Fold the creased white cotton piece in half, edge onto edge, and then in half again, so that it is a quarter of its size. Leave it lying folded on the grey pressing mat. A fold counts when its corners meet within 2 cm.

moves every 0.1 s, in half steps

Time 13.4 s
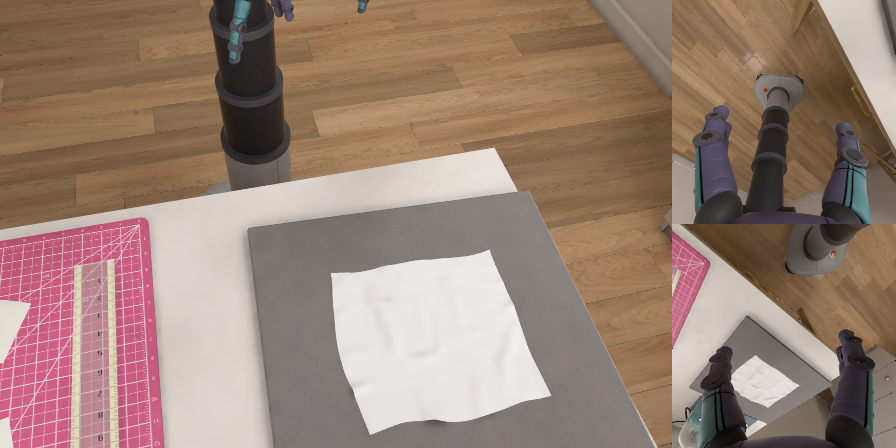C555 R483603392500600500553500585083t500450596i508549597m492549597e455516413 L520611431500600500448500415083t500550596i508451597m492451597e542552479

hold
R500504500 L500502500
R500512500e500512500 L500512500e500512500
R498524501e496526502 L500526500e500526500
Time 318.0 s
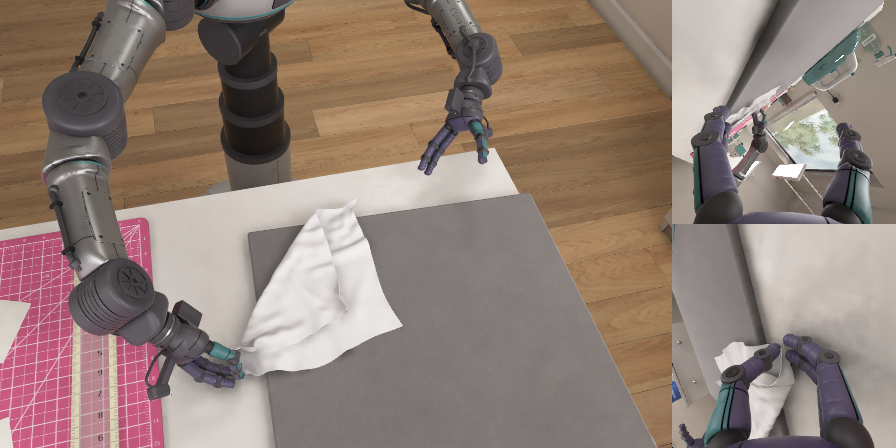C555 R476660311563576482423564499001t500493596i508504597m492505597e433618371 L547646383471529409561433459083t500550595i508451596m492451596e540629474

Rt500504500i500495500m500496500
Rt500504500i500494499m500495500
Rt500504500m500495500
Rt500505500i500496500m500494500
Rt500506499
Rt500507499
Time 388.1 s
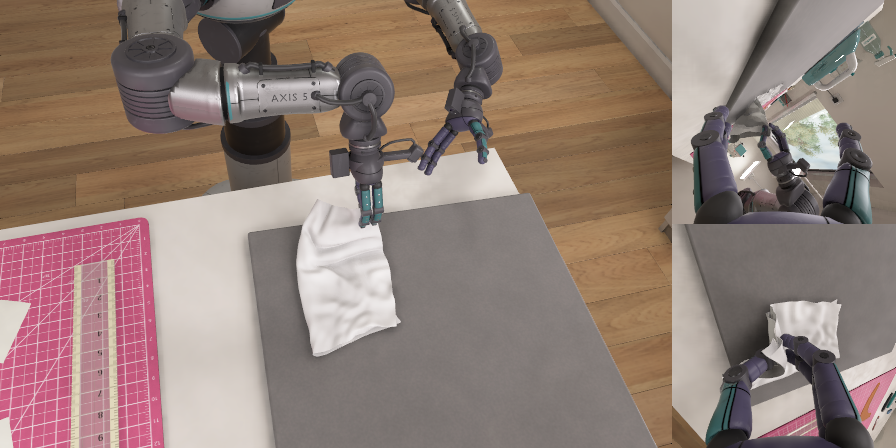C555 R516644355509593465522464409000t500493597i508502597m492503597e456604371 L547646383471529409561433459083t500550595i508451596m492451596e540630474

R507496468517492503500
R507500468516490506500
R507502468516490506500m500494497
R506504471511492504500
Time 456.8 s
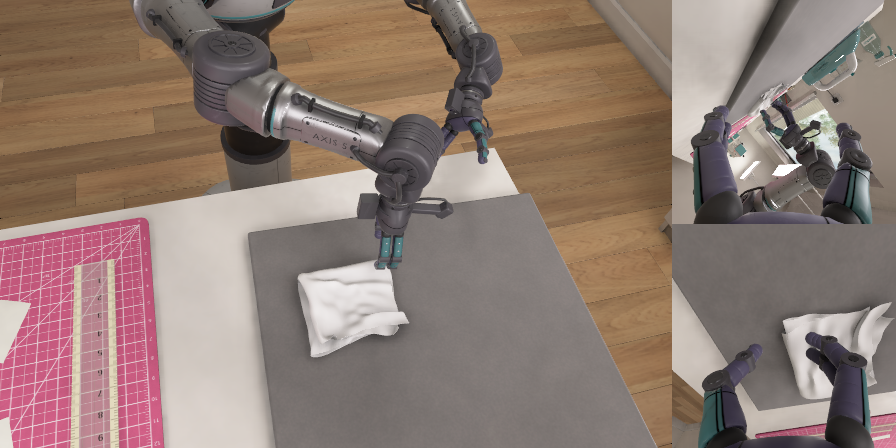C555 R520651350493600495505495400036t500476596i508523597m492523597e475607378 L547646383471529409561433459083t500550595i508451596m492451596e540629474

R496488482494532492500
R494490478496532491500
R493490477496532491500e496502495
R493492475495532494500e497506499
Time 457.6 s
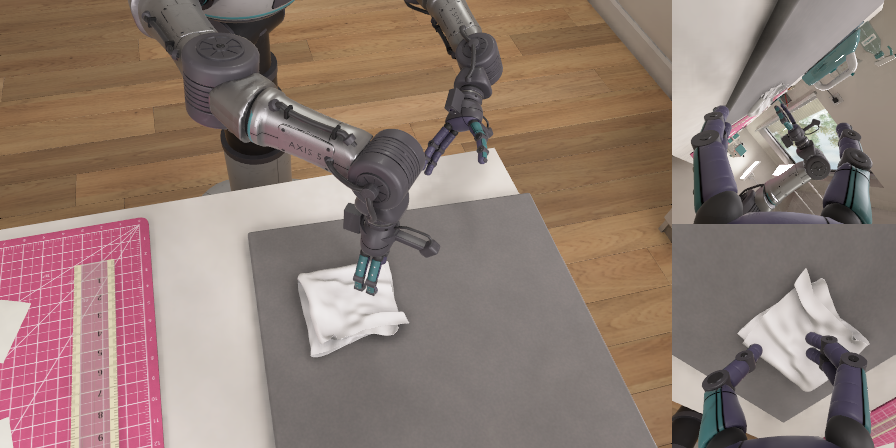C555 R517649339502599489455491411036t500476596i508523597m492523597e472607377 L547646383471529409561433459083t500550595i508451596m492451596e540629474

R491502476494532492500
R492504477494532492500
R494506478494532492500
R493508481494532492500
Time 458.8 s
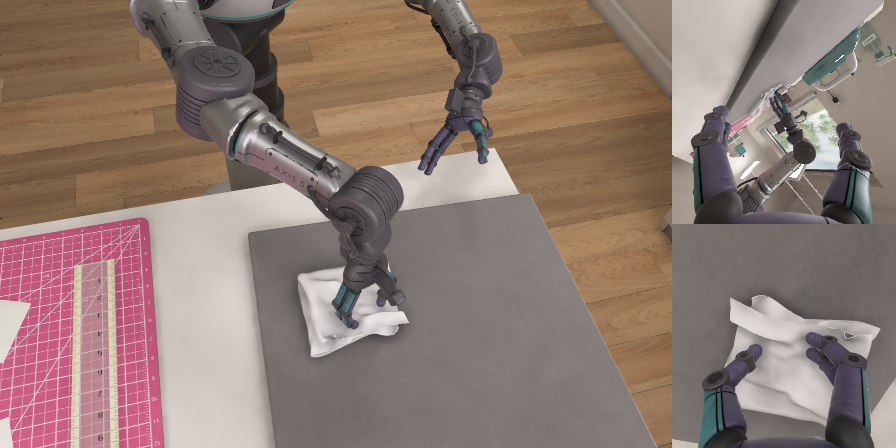C555 R515658331506598479418493444036t500476596i508523597m492523597e470611375 L547646383471529409561433459083t500550595i508451596m492451596e540629474

hold
hold
R500498500
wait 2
R498500501
R497502499
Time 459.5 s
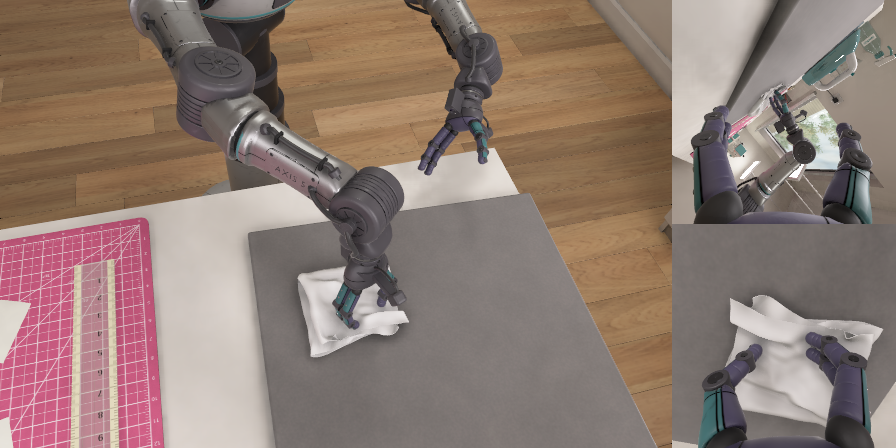C555 R515658331506598480418493443036t500476596i508523597m492523597e470611375 L547646383471529409561433459083t500550595i508451596m492451596e540629474

R496502500
R494502501
R491500500
R491500500498500501500
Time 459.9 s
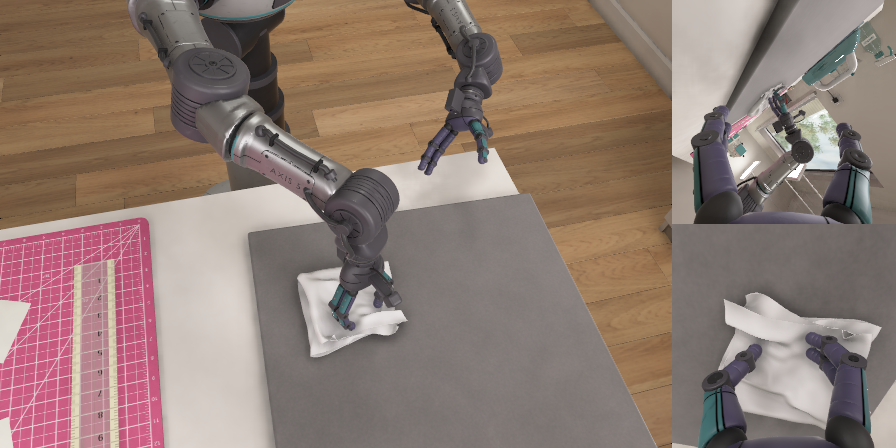C555 R514658331506598480418493444036t500476596i508523597m492523597e468611374 L547646383471529409561433459083t500550595i508451596m492451596e540629474

R496502500494500505500
R500500500493500510500
Rt500501499
R500502500499500503500
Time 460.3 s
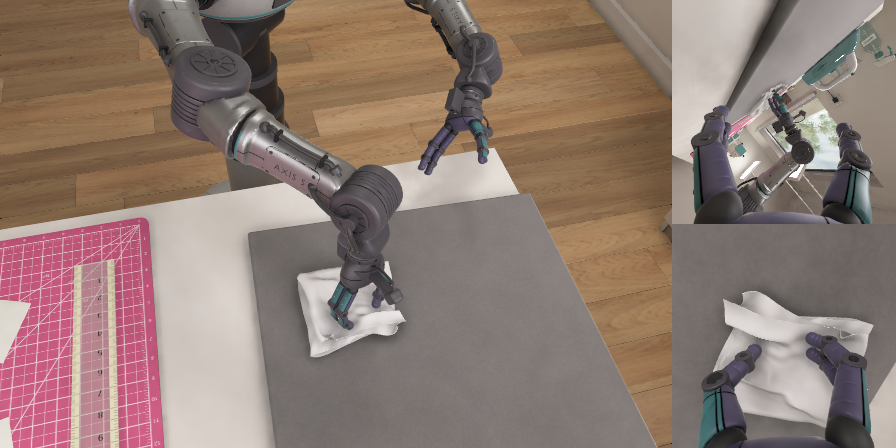C555 R514658331502597476418488444036t500476596i508523597m492523597e469611375 L547646383471529409561433459083t500550595i508451596m492451596e540629474

Rt500501500
Rt500502500
Rt500499500i500502500m500502499
R496502497498498501500t500495500i500506500m500505499
R493502494498496501500t500490500i500509500m500509499
R490502493503496501500t500486500i500511500m500511500
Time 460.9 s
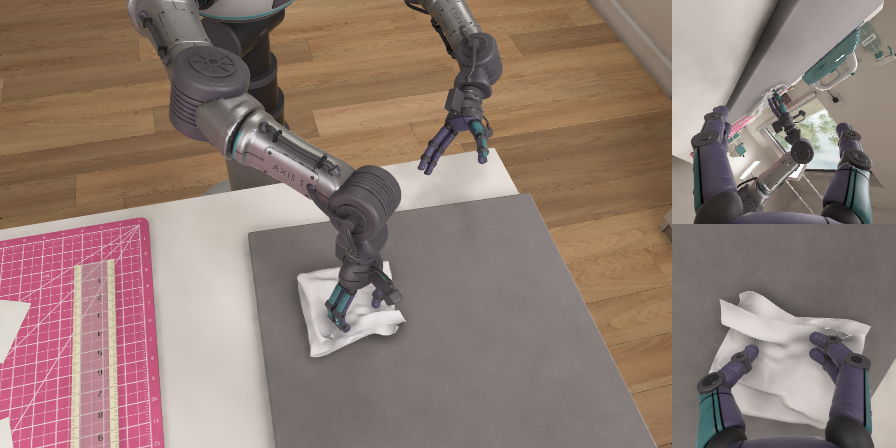C555 R513658330502597475419487443044t500472595i508527597m492527596e468611374 L547646383471529409561433459083t500550595i508451596m492451596e540629474

R489502492506496499500t500483499i500512500m500512500
R492502493506496499500t500480498i500512500m500511500
R493502494506496499500t500483497i500508500
R493502494508494498500t500490498
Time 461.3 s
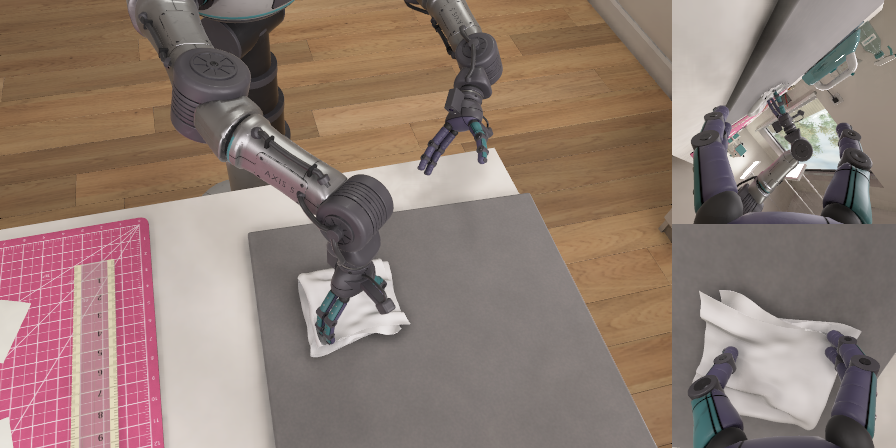C555 R511658329503598480421491440076t500453595i508541597m492540597e469611375 L547646383471529409561433459083t500550595i508451596m492451596e540629474

R495502494508494498500t500496499m500502500
R495500494506496499500t500500501
R496500495505496497500t500505502
R498500496505498497500t500507502
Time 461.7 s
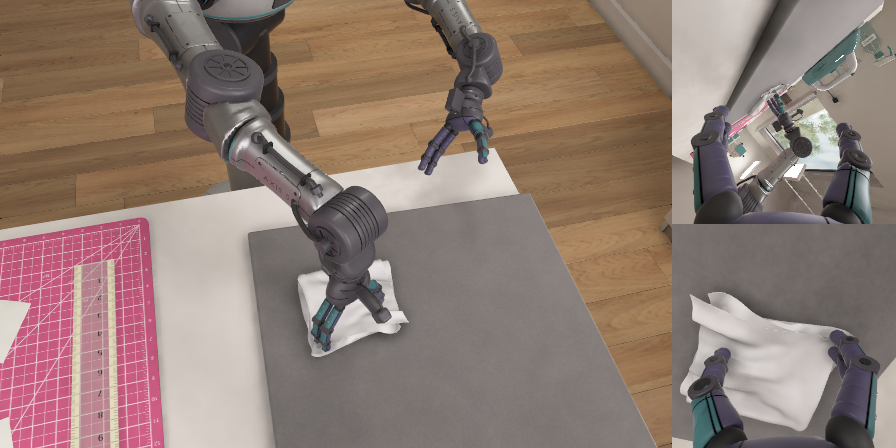C555 R510659327506599486423495437080t500450594i508542597m492542597e472613376 L547646383471529409561433459083t500550595i508451596m492451596e540629474

R499500498504500498500
Rt500504501
Rt500503501
R500500500t500503501
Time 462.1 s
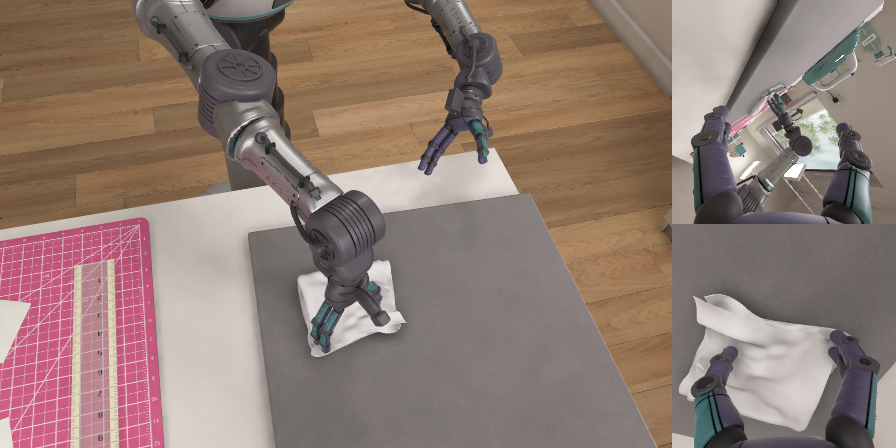C555 R510659327506599488423497436075t500455596i508542597m492542597e475614378 L547646383471529409561433459083t500550595i508451596m492451596e540629474

Rt500503501
hold
Rt500503501
R499500498
R499490498496498495500
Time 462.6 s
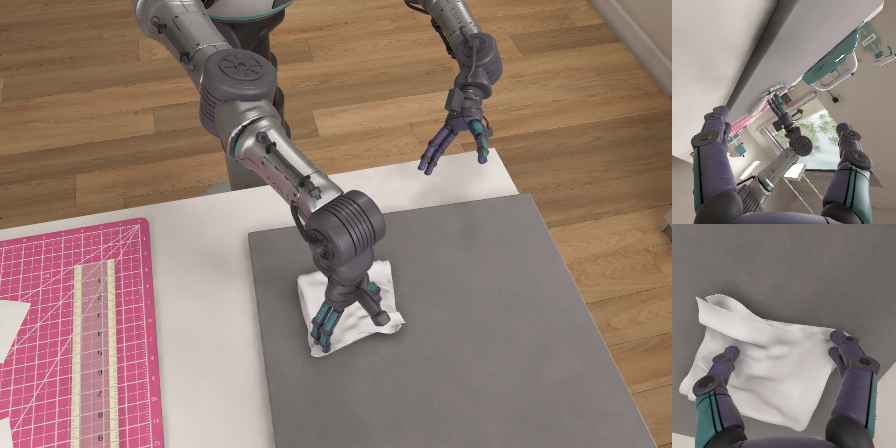C555 R510659327507599488423497436074t500457596i508542597m492542597e476614378 L547646383471529409561433459083t500550595i508451596m492451596e540629474

R499480503491496491500t500503500
R499470507496494486500t500500499
R503464507500492487500
R503476505500494491500t500498500e481498491
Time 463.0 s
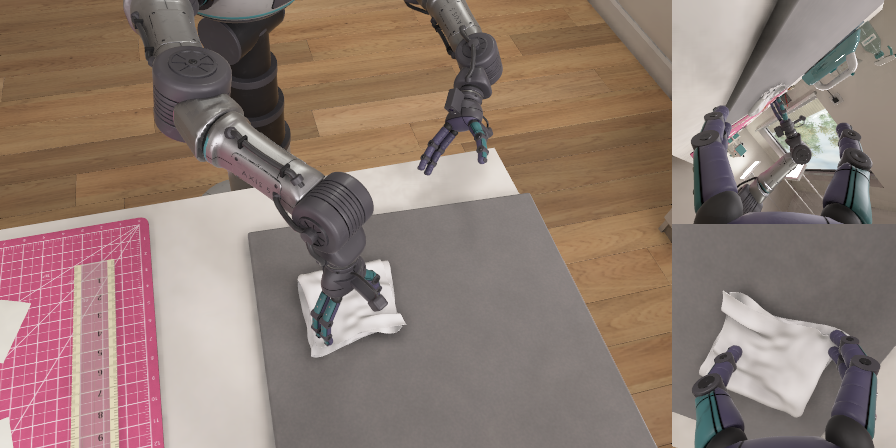C555 R511653328516598485426502433072t500458596i508542597m492542597e464609373 L547646383471529409561433459083t500550595i508451596m492451596e540629474

hold
Rt500499500
hold
R502498504500498500500t500502500i500499500m500498500
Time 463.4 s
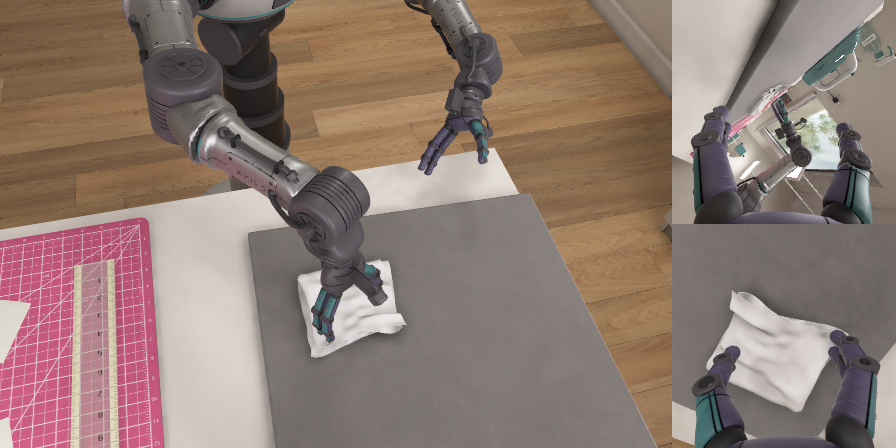C555 R510652328517597485426503432074t500457596i508542597m492542597e462610372 L547646383471529409561433459083t500550595i508451596m492451596e540629474

R507496510502488504500t500505500i500495500m500494500
R511494519502478508500t500509500i500492500m500491500
R513492527500472509500t500511500i500490500m500489500
R514492529500470509500i500489500m500489500
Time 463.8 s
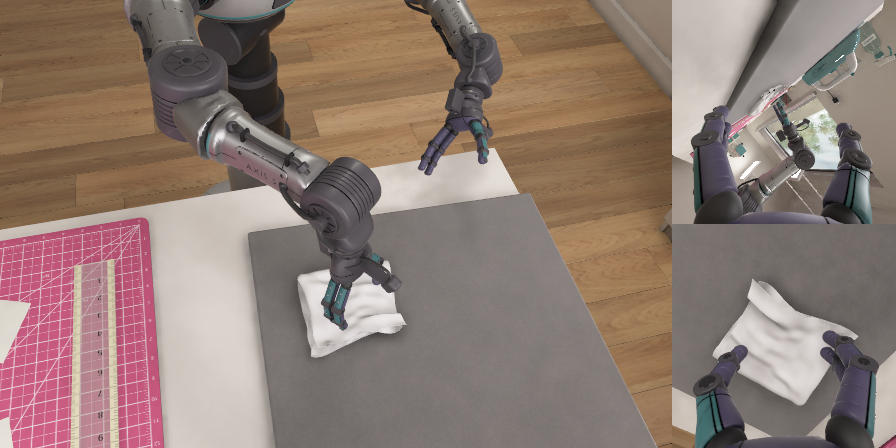C555 R513651332515598488437500422058t500465596i508535597m492534597e464609373 L547646383471529409561433459083t500550595i508451596m492451596e540629474

R513494527502470510500t500506500i500489500m500489500
R513496527502472508500t500504500i500495500m500495500
R514496529500472509500t500505500i500495500m500495500
R515496528500472509500t500501500i500499500m500499500
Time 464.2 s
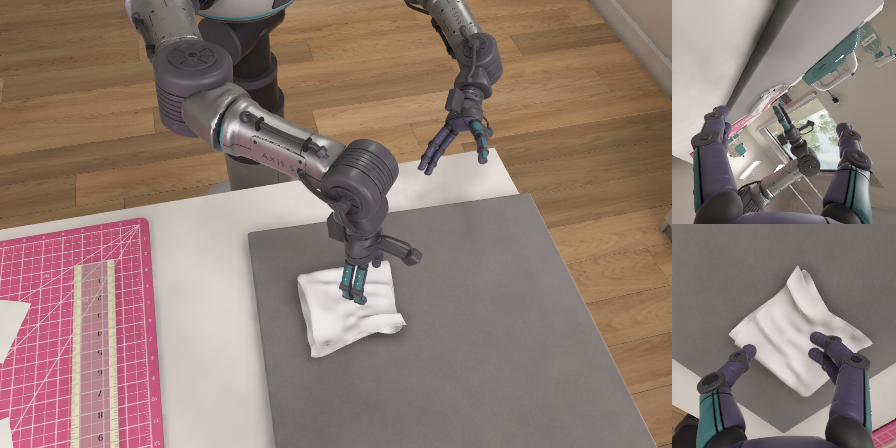C555 R515650338510599491456496410042t500472596i508526597m492525597e466608374 L547646383471529409561433459083t500550595i508451596m492451596e540629474

R514500525502472510500t500503500i500493499m500493499
R513502523502472510500t500501500i500499500m500499500
R512502521502472508500t500502500i500499500
R512502521502470508500t500512498i500492499m500493499
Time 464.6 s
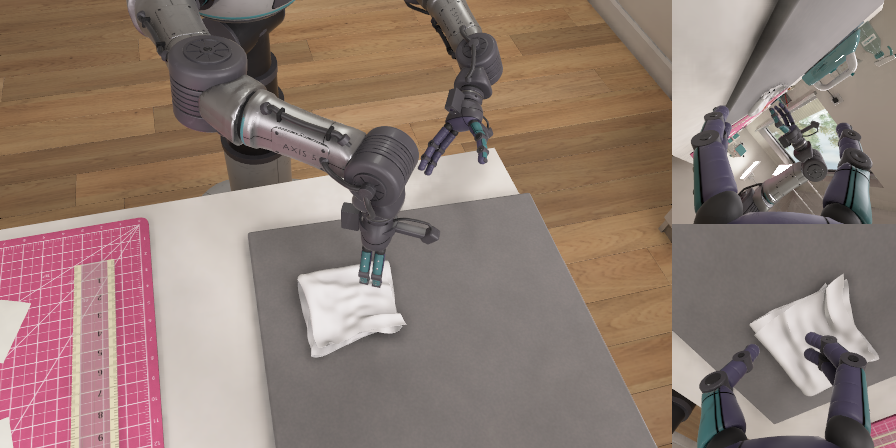C555 R518650343505600494477495403037t500474596i508523597m492522596e469607375 L547646383471529409561433459083t500550595i508451596m492451596e540629474

R510504517500470509500t500501500i500499500m500501500
R509508515500472509500t500501500i500501500
R508510512502472508500t500497501
R507512510502472508500t500499500
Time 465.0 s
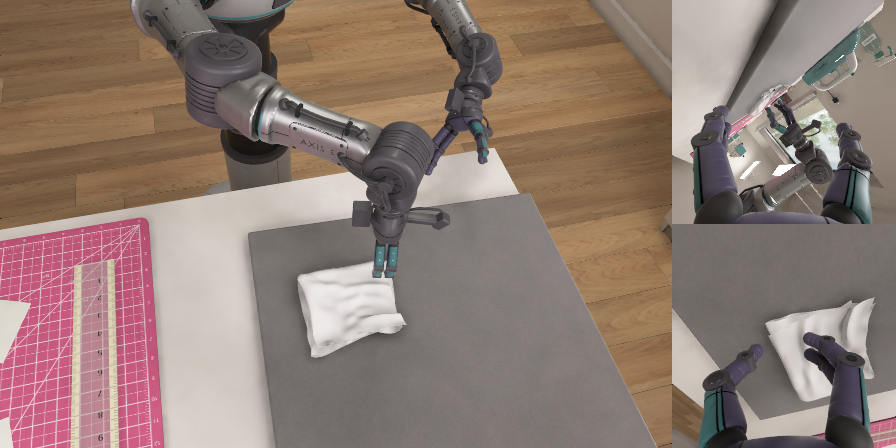C555 R520652347499600495500495400033t500477596i508521597m492522596e473608377 L547646383471529409561433459083t500550595i508451596m492451596e540629474

R505514506500472509500
R504516503500474509500
R502520499501484506500
R500520500
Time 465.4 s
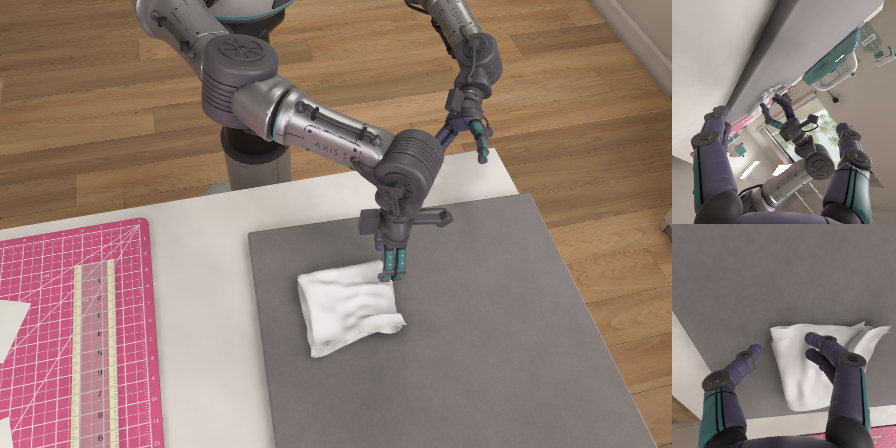C555 R521655347494600495518496402034t500477596i508522597m492523596e477610379 L547646383471529409561433459083t500550595i508451596m492451596e540629474

R498512501
hold
R500500500
hold
hold
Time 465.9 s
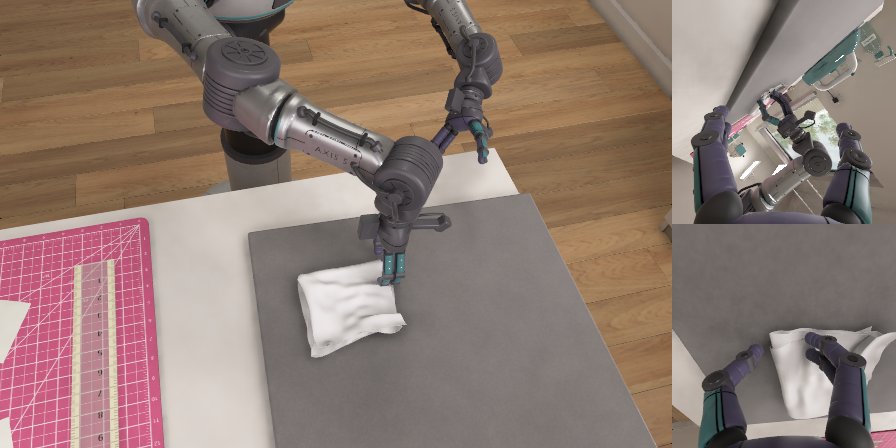C555 R521657347494600495518496402034t500477596i508522597m492523596e477611379 L547646383471529409561433459083t500550595i508451596m492451596e540629474

hold
R500502500502500499500
R500506500504500500500
R501506502
R500504504
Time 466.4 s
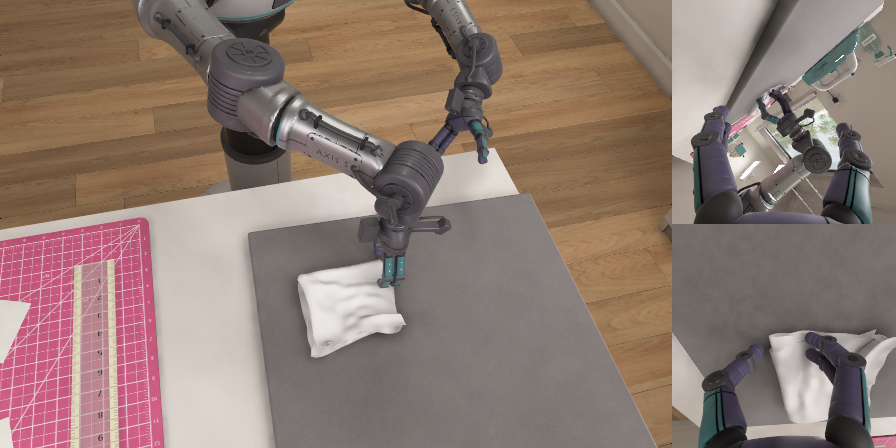C555 R521658347494600497518498402034t500477596i508522597m492523596e478611380 L547646383471529409561433459083t500550595i508451596m492451596e540629474

R499504507
R497502512
R496500515
R495498513e484500490
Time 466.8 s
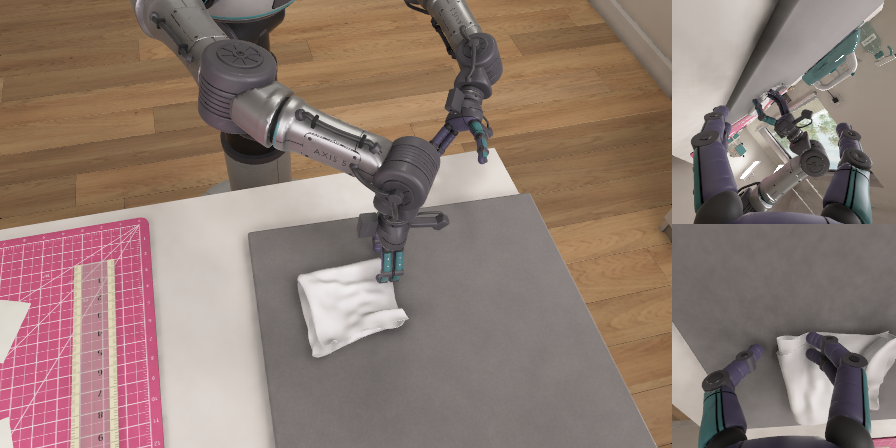C555 R521659350494600497518498402035t500477596i508523597m492523596e475611378 L547646383471529409561433459083t500550595i508451596m492451596e540629474

R497498508e489506494
hold
hold
hold
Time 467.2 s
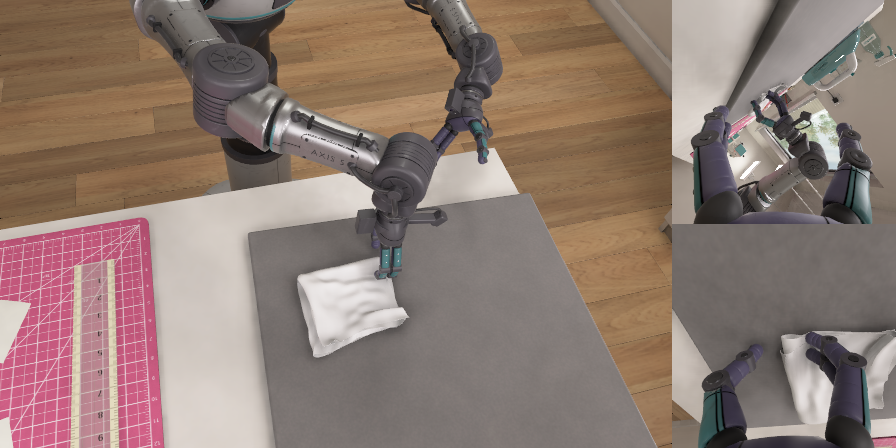C555 R520659351494600497518498402035t500477596i508523597m492523596e474611377 L547646383471529409561433459083t500550595i508451596m492451596e540629474

R497500504
R496500506
R496500506
R496498506
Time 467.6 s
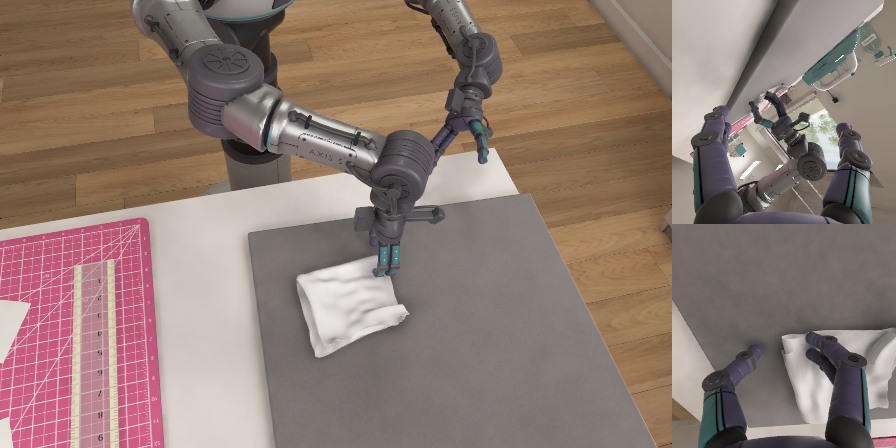C555 R520659352494600497518498402035t500477596i508523597m492523596e473611377 L547646383471529409561433459083t500550595i508451596m492451596e540629474

R497498504
hold
hold
R500492500
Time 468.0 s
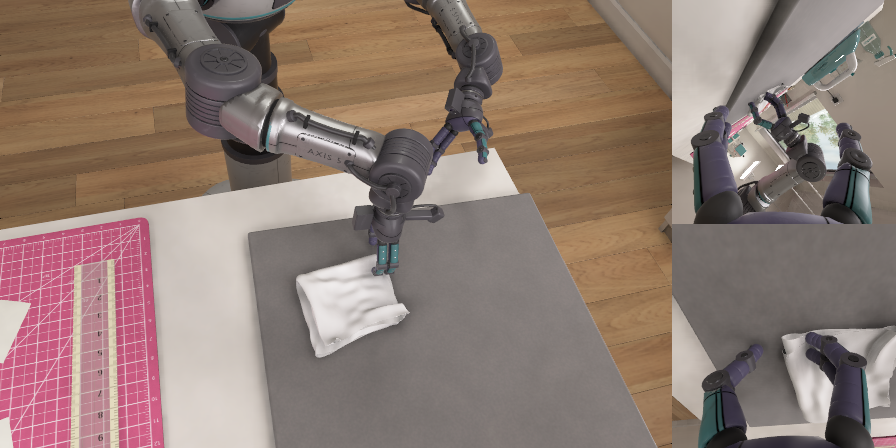C555 R520658352494600497518498402035t500477596i508523597m492523596e472611376 L547646383471529409561433459083t500550595i508451596m492451596e540629474

R498482501
R498474501500508496500
R500472500501516493500
R501482497500512496500
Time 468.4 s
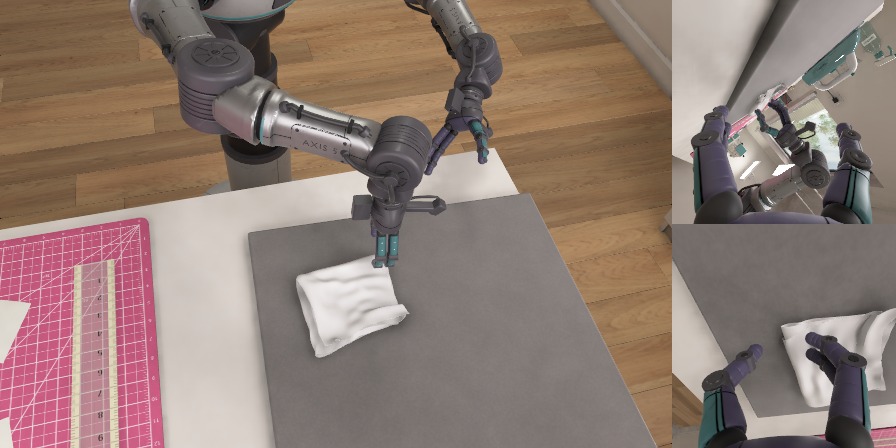C555 R520653352497600497511498401035t500477596i508523597m492523596e471609376 L547646383471529409561433459083t500550595i508451596m492451596e540629474

R500494500
R500498500500502500500
hold
hold
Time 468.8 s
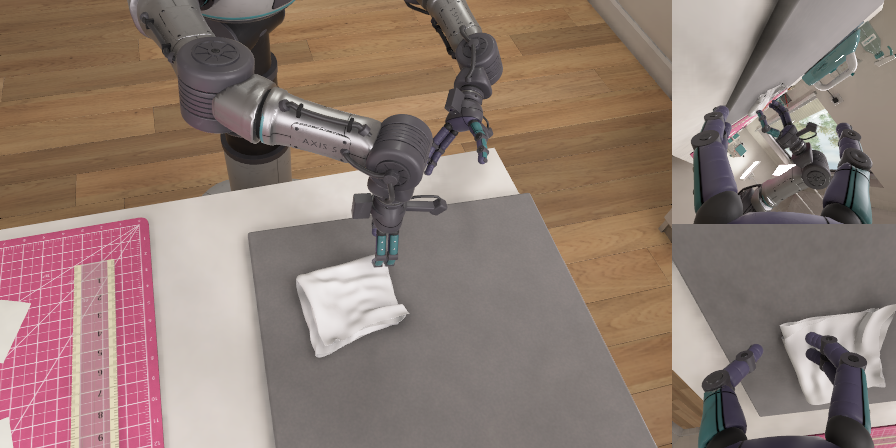C555 R520653352497600497509498400035t500477596i508523597m492523596e471608376 L547646383471529409561433459083t500550595i508451596m492451596e540629474

R496494495498514496500t500498500i500502500m500502500
R493490490497526493500t500494500i500505500m500505500
R492488488495530494500t500491500i500509500m500508500
R493486485495532494500t500489500i500511500m500510500
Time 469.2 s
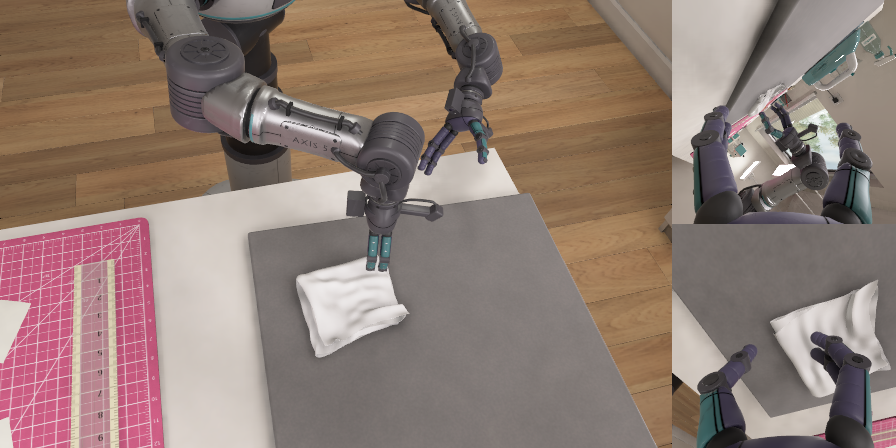C555 R518651349500600495490495401047t500470596i508529597m492529597e468607375 L547646383471529409561433459083t500550595i508451596m492451596e540629474

R494488483497532493500t500489500i500512500m500512500
R493490481497532493500t500489500i500512500m500512500
R493492481495532494500t500489500i500512500m500512500
R493494481495532494500t500492500
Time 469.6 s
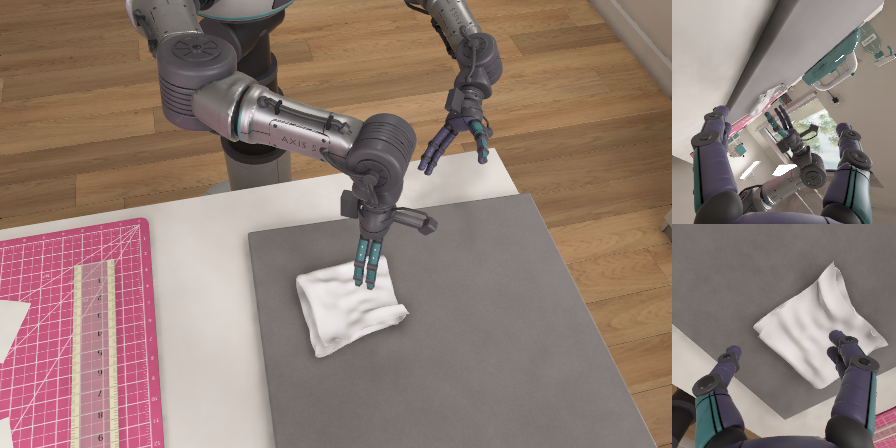C555 R517649345504600491466493406075t500456596i508543597m492543597e466606374 L547646383471529409561433459083t500550595i508451596m492451596e540629474

R494496478497532493500
R494496478497530493500
R494496478495530494500
R495496476494532492500e495508498
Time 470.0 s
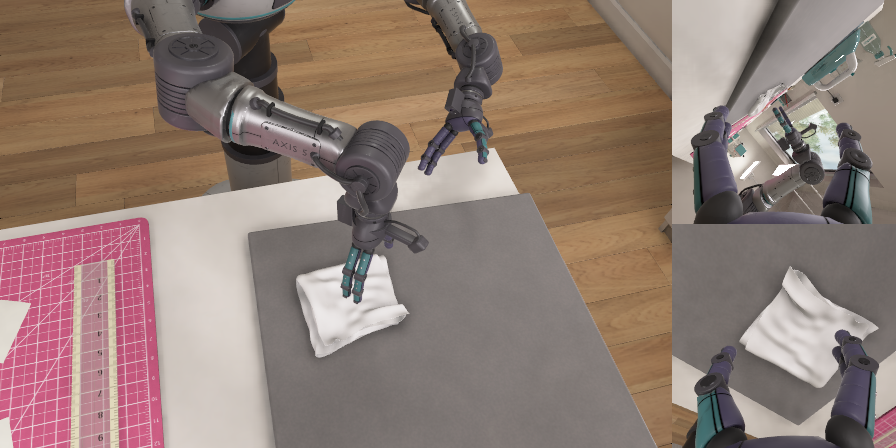C555 R516648340507599486444492418081t500454596i508546597m492546597e466606374 L547646383471529409561433459083t500550595i508451596m492451596e540629474

R495498476495532494500
R496502478495532494500
R498502477495532494500
R496502478497530493500
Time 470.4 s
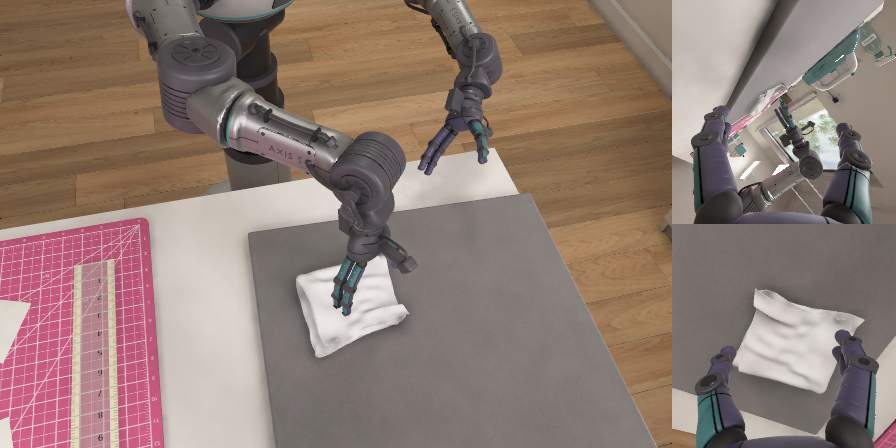C555 R516649335508598481425493434081t500454596i508546597m492546597e466607374 L547646383471529409561433459083t500550595i508451596m492451596e540629474

R497502479497530493500
R497504479495532494500
R498506481495532494500
R499508483495530494500
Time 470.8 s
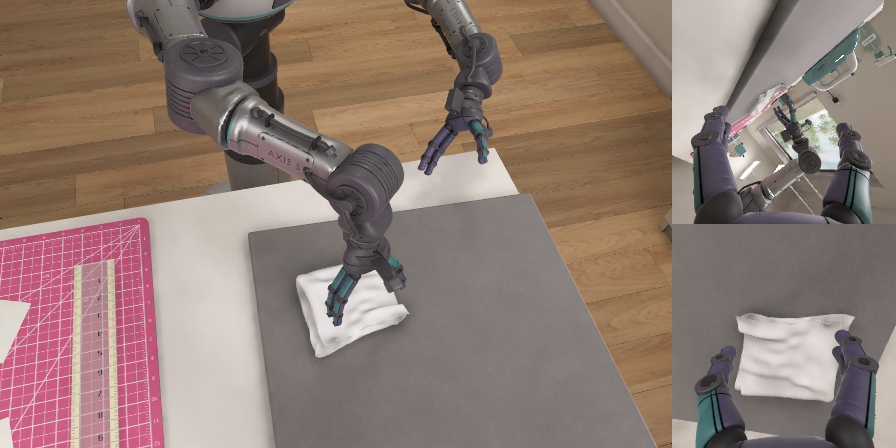C555 R515650330508597476411496455081t500454596i508546597m492546597e468608374 L547646383471529409561433459083t500550595i508451596m492451596e540629474

R499510483496532491500
R500510485496532491500
R500512487495530494500
R500514491496528495500
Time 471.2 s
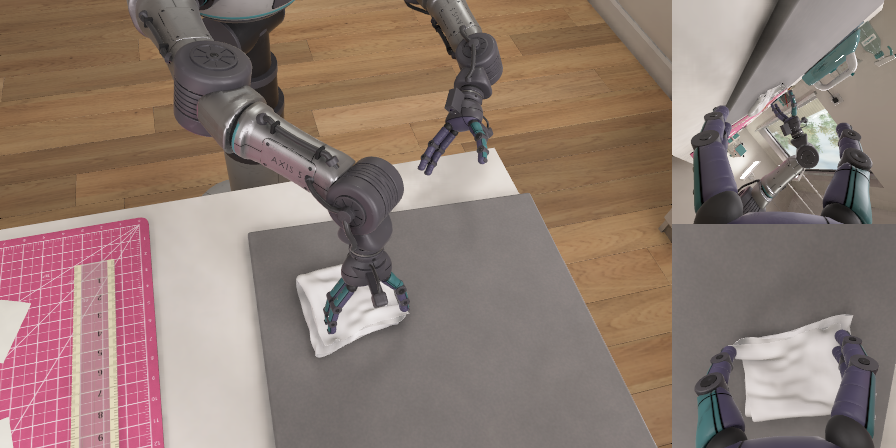C555 R515653327507595471403500477081t500454596i508546597m492546597e470609375 L547646383471529409561433459083t500550595i508451596m492451596e540629474

R500508496498518496500
R499502498499506498500
hold
hold
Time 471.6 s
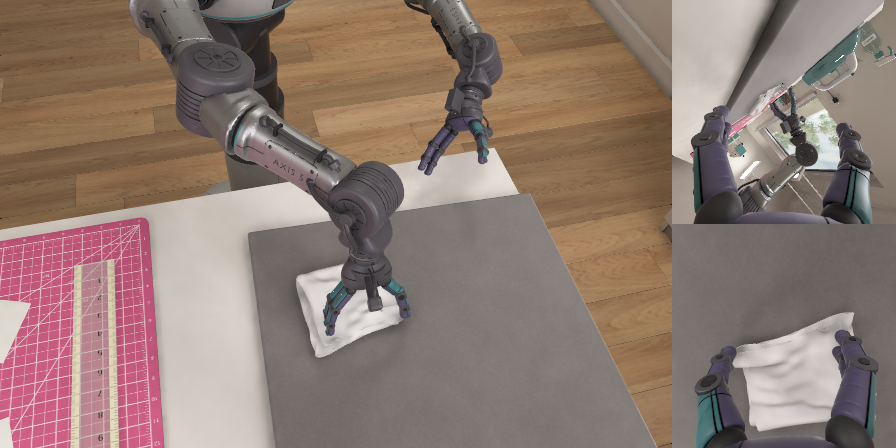C555 R515653326507595470402501482081t500454596i508546597m492546597e470610375 L547646383471529409561433459083t500550595i508451596m492451596e540629474

R498504501
R496510502500498500500
R496512502500496500500
R498510501
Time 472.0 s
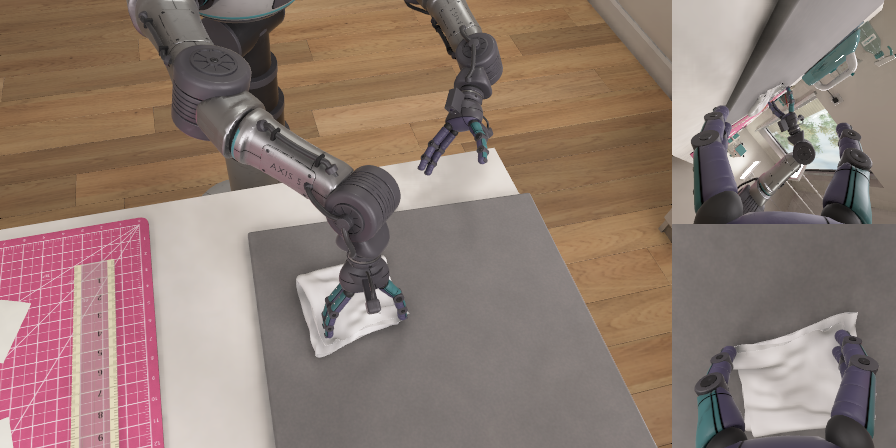C555 R515656326507595470402501481081t500454596i508546597m492546597e469610375 L547646383471529409561433459083t500550595i508451596m492451596e540629474

R498508501500496500500
R498506501499496503500
hold
hold
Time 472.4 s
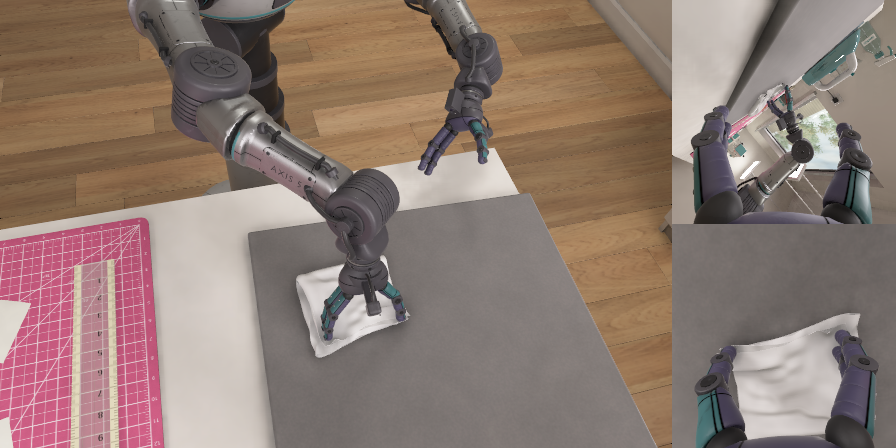C555 R515657326506595470402500479081t500454596i508546597m492546597e469611375 L547646383471529409561433459083t500550595i508451596m492451596e540629474

hold
R501500502500498500500
R501502502500496500500
R498502501501494502500
R498502501499494503500
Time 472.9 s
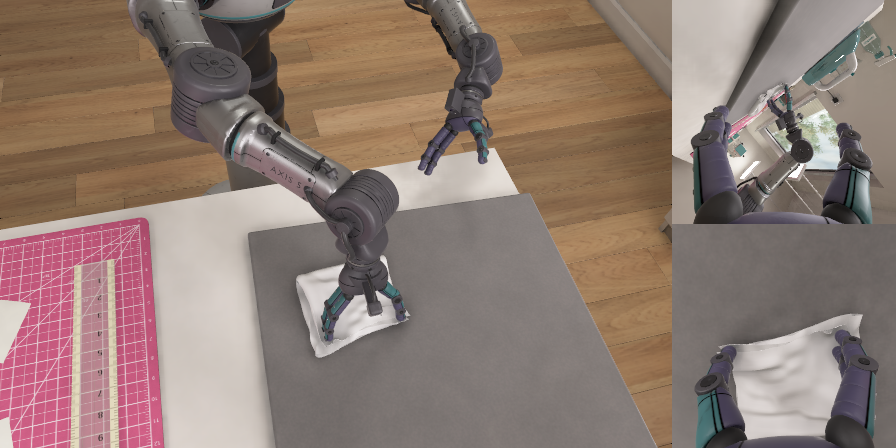C555 R515657327507595470403499476081t500454596i508546597m492546597e469611375 L547646383471529409561433459083t500550595i508451596m492451596e540629474

R500502500498494501500
R500500500500494500500
R499500503501494502500
hold
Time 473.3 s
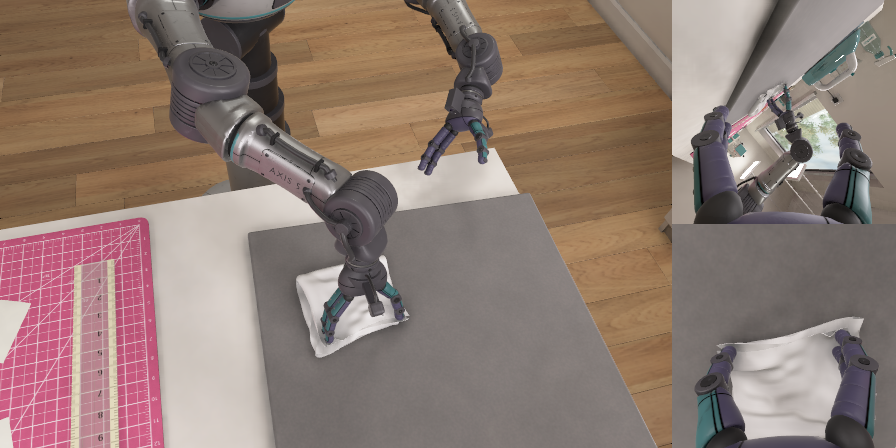C555 R515658327507595470404498472081t500454596i508546597m492546597e468611374 L547646383471529409561433459083t500550595i508451596m492451596e540629474

R500500500500498500500
hold
hold
hold
hold
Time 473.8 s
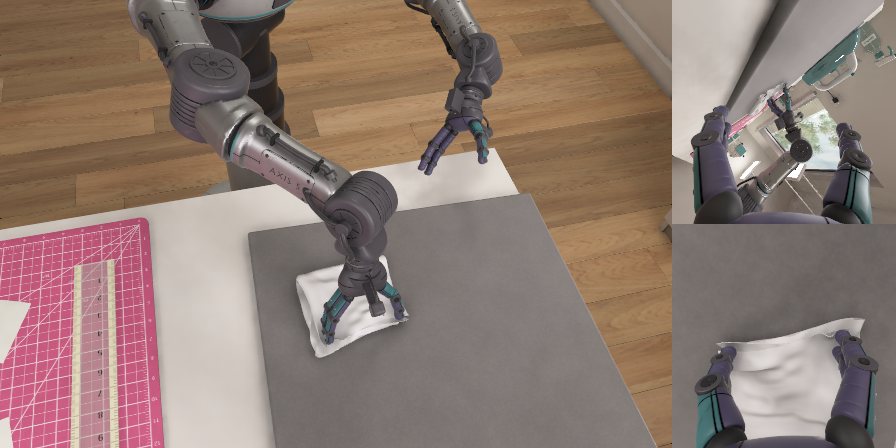C555 R515658327507595470404498471081t500454596i508546597m492546597e468611374 L547646383471529409561433459083t500550595i508451596m492451596e540629474

R498500501498498501500
R497500499
R496498497
R495498498500498500500
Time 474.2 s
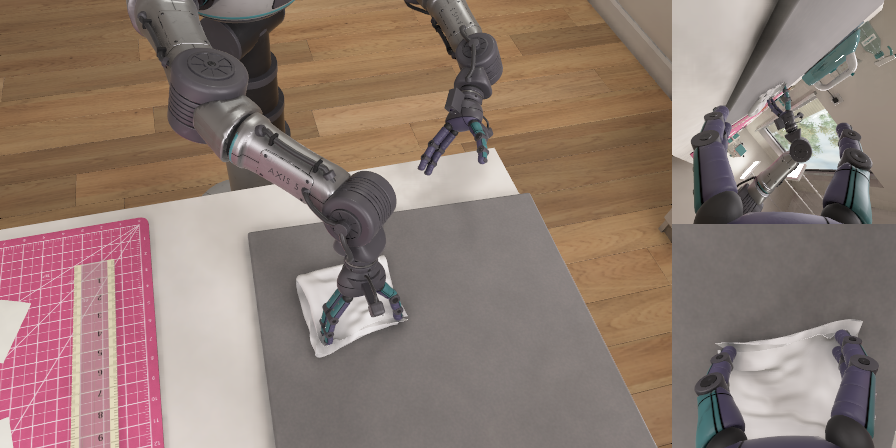C555 R514658326507595470405498470081t500454596i508546597m492546597e468611374 L547646383471529409561433459083t500550595i508451596m492451596e540629474

R495498498
R496500500
R496500500
hold
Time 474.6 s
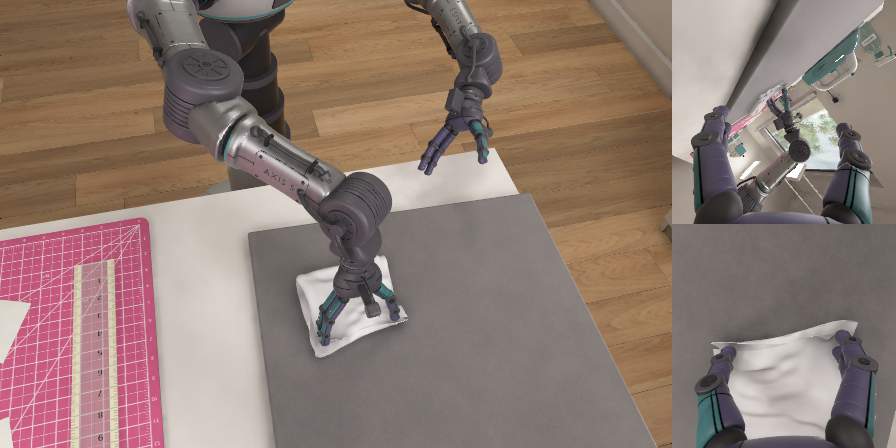C555 R513658326508595470405498469081t500454596i508546597m492546597e467611374 L547646383471529409561433459083t500550595i508451596m492451596e540629474

hold
hold
R500500500500498500500
hold
R500502500
